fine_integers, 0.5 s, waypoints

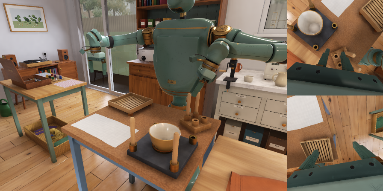R 421 -382 1089, 0 0 -100, 0 -100 0, 110. L 383 232 1066, 20 -36 -91, -88 -48 -1, 36. Base. Camera 1102 479 1334, -75 -55 -36, -59 81 -1
42148,-38249,108879,31415,14,-16,11000,38304,23241,106609,24810,-14728,5372,3622,0,0,0

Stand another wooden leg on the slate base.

42164,-38271,108864,31410,14,-7,11000,31854,20005,102830,23415,-16346,4984,3622,12,14,0
